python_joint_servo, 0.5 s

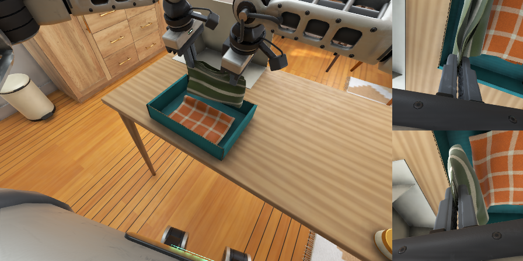R joints 92 6 -89 76 -104 83 -3, 530 38 170, 30 5 -95, -91 30 -27, 4. L joints 97 37 -97 79 92 -72 -66, 576 179 171, 25 -14 -96, -91 30 -28, 4. Torso joints 378. Base. Head 17 53. Camera 111 22 463, 58 18 -79, 30 -96 0
right.servo_j([1.601, 0.109, -1.555, 1.320, -1.815, 1.445, -0.045])
right.gripper.move(0.004)
left.servo_j([1.690, 0.645, -1.695, 1.387, 1.608, -1.261, -1.155])
left.gripper.move(0.004)
torso.move(0.378)
base.move(0.000, 0.000, 0.000)
head.move(0.301, 0.918)

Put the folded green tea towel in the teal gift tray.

right.servo_j([1.574, 0.111, -1.621, 1.318, -1.930, 1.373, -0.027])
right.gripper.move(0.002)
left.servo_j([1.637, 0.636, -1.711, 1.372, 1.533, -1.112, -1.143])
left.gripper.move(0.003)
torso.move(0.376)
head.move(0.298, 0.919)
